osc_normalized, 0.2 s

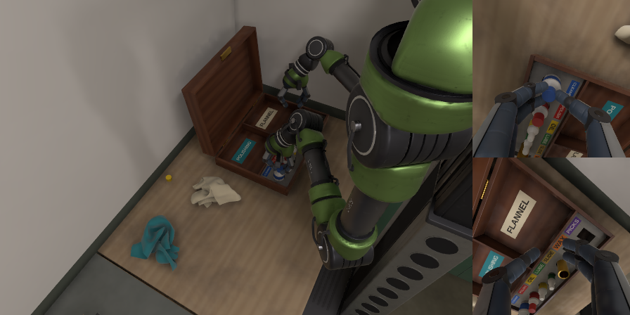R 411 -300 120, -1 0 -100, -77 -64 0, 34, tips 0 -26 145, 12 25 146, -12 25 147. L 337 -28 82, -5 -2 -100, 96 26 -5, 9, tips 0 13 144, 12 -13 146, -12 -13 146. Base. Camera 114 593 983, 33 -52 -79, -87 -49 -3

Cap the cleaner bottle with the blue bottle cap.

[0.000, 0.000, 0.000, 0.000, 0.000, 0.000, 0.45, 0.000, 0.000, 0.000, 0.000, 0.000, 0.000, 0.000, 0.000, 0.000, 0.000, 0.002, -0.017, 0.000, 0.000, 0.000, 1.00, 0.000, 0.000, 0.000, 0.000, 0.000, 0.000, 0.000, 0.000, 0.000, 0.000, 0.000, 0.000]
